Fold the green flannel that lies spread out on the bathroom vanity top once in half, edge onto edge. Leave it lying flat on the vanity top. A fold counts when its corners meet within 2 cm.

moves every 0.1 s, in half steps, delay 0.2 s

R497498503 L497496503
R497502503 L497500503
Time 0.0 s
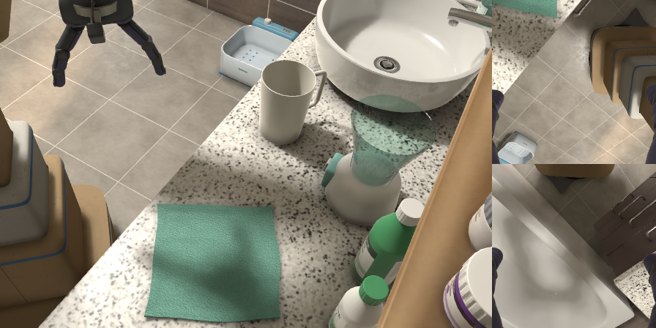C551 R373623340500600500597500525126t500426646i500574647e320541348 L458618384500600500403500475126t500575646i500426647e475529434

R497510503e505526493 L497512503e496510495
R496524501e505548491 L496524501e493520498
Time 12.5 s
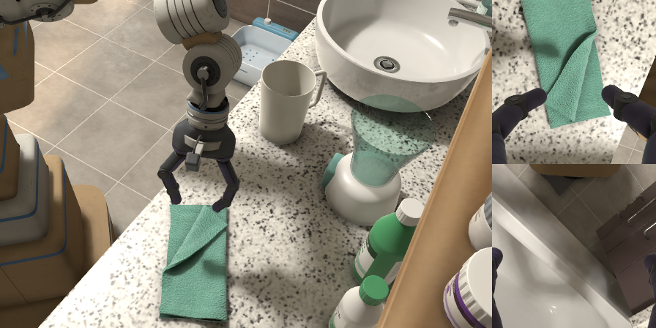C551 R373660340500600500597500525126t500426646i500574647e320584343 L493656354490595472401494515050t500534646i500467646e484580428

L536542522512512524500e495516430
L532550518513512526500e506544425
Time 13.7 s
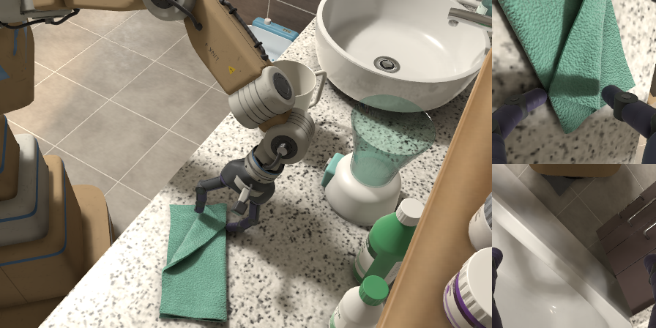C551 R373660340500600500597500525126t500426646i500574647e320584343 L500679361456589494414459530050t500534646i500467646e483592404

L473466504
L462468507
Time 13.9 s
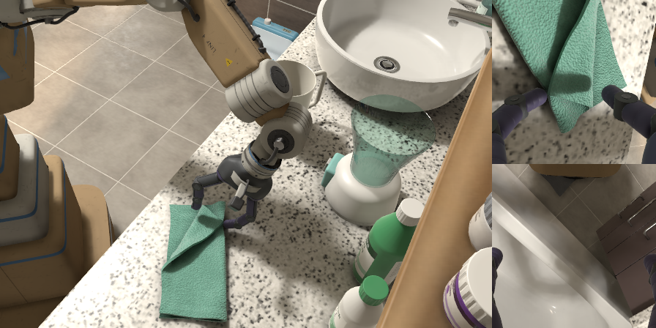C551 R373660340500600500597500525126t500426646i500574647e321584343 L499676361456590493414460530050t500534646i500467646e483589406

L452472508500498500500
L443474513499494496500
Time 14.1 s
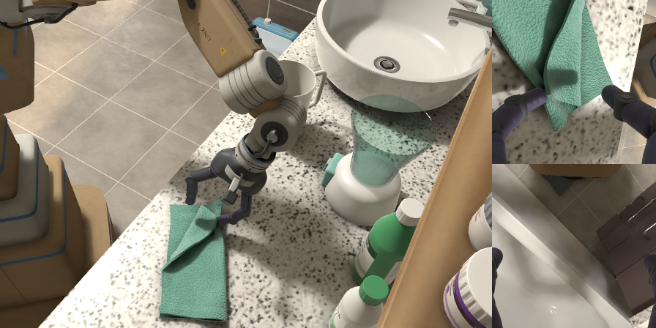C551 R373660340500600500597500525126t500426646i500574647e321584343 L496673361456590493413460530050t500534646i500467646e482586407

L438474519497488487500
L434470523496484480500
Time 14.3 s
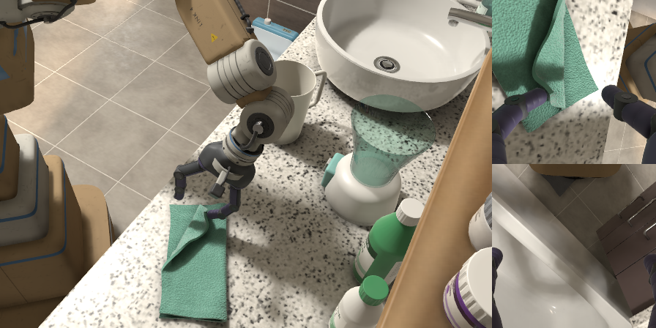C551 R373660340500600500597500525126t500426646i500574647e321584343 L490671362457590493413460529050t500534646i500467646e481581410

L434466523495480475500
L437454518493482475500
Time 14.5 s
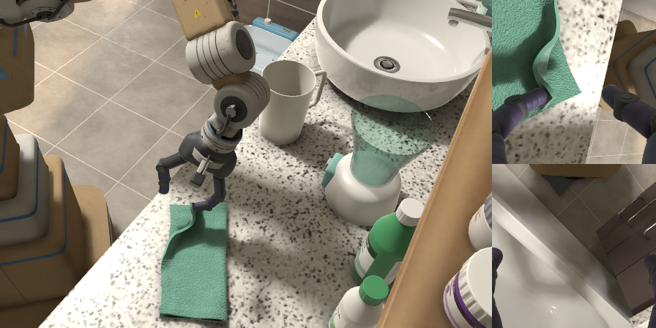C551 R373660340500600501597500525126t500426646i500574647e321584343 L484668364463592489409466525050t500534646i500467646e479575417

L446444513490486478500e475466561
L452434511487488477500e482480564
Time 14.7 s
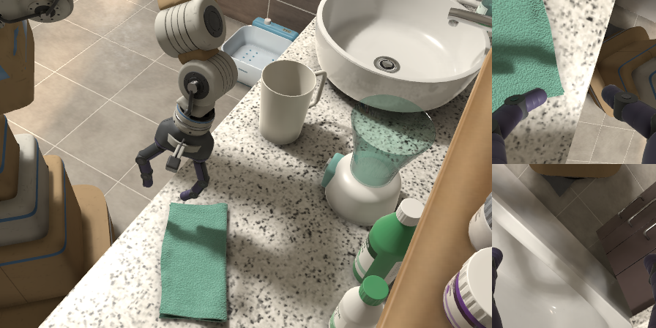C551 R373660340500600500597500525126t500426646i500574647e321584343 L477664366473595484405476518050t500534646i500467646e477569425

L458432508488490479500e486490555
L469442507491490482500e489494537
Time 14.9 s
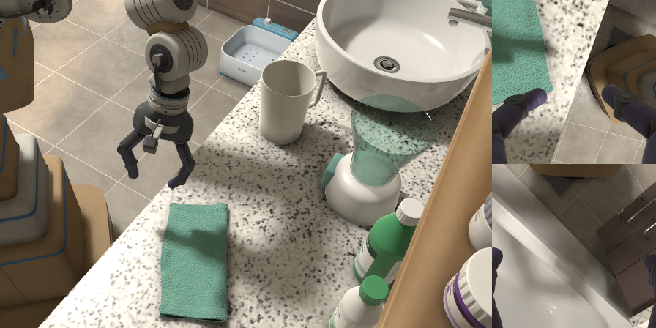C551 R373660340500600501597500525126t500426646i500574647e321584343 L472658367483596478402486514050t500534646i500467646e474565433

L478454505493492485500e492496522
L487474503e498498507
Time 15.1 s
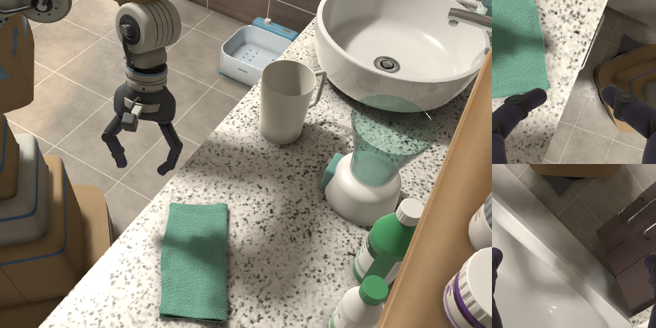C551 R373660340500600500597500525126t500426646i500574647e321584343 L468651368492596472401495510050t500534646i500467646e472564440

L494490502500500497500e500500497
hold
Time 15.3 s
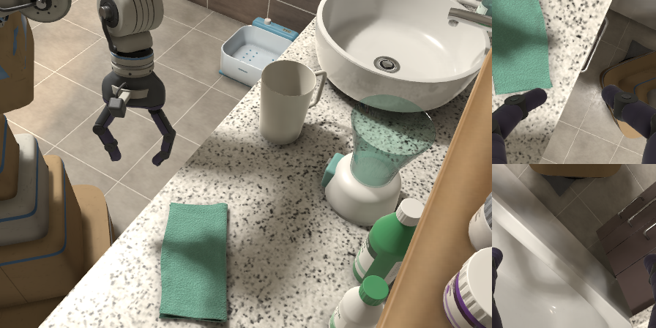C551 R373660340500600500597500525126t500426646i500574647e321584343 L467647368497595470400500508050t500534646i500467646e471563444

hold
hold
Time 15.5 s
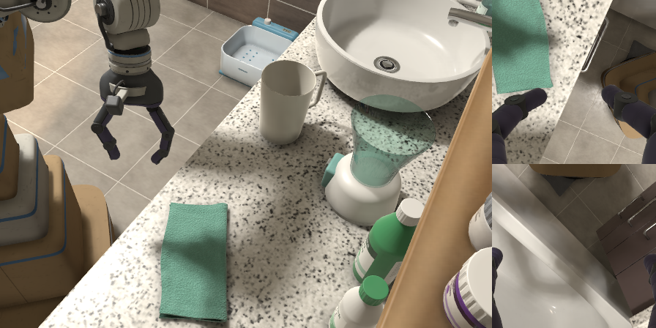C551 R373660340500600500597500525126t500426646i500574647e321584343 L467647369498595470400500508050t500534646i500467646e471563444

hold
L496496501
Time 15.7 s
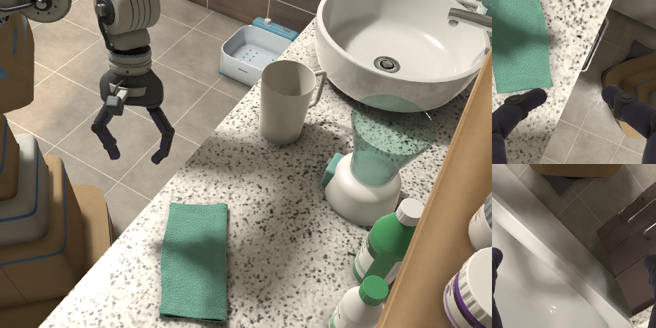C551 R373660340500600500597500525126t500426646i500574647e321584343 L467647369498595470400500508050t500534646i500467646e471563444

hold
L496496501
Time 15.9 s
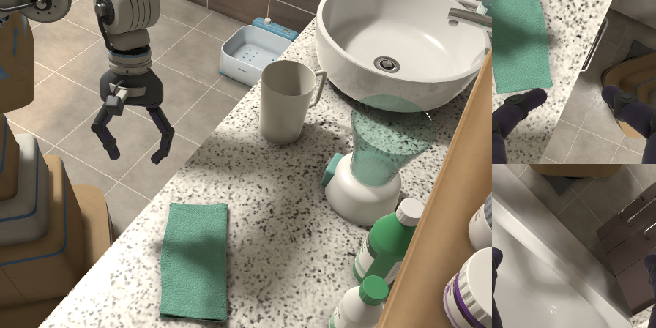C551 R373660340500600500597500525126t500426646i500574647e321584343 L467647369498595470400500508050t500534646i500467646e471563444

hold
hold
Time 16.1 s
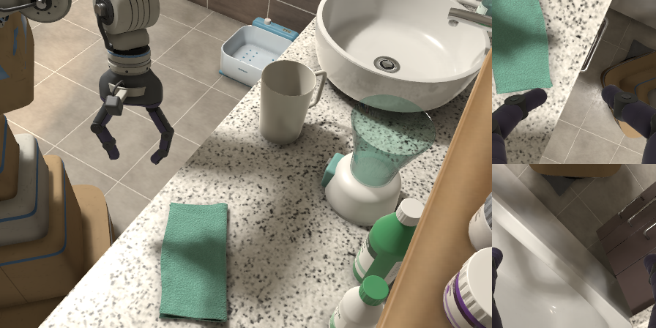C551 R373660340500600500597500525126t500426646i500574647e321584343 L466647368498595470400500508050t500534646i500467646e471563444

hold
hold
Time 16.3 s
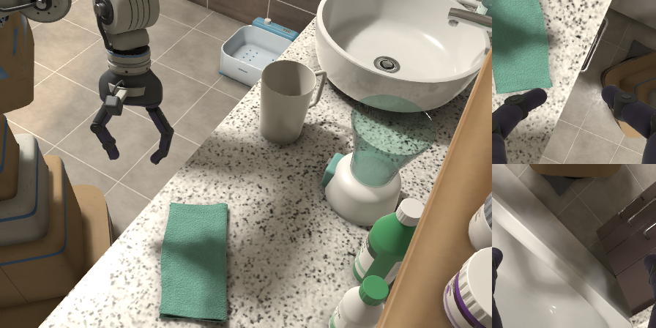C551 R373660340500600500597500525126t500426646i500574647e321584343 L466647368498595470400500508050t500534646i500467646e471563444

done
